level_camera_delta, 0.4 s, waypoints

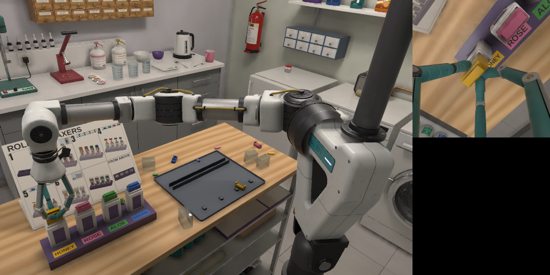R -403 657 652, -5 100 0, 75 4 -66, 12, tips 0 -23 199, 1 5 198, -9 3 197. Base. Camera 811, 3 49 87, 100 -6 0

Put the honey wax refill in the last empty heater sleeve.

R500511500501499499488t500522493i493481493m506488495 B500500500
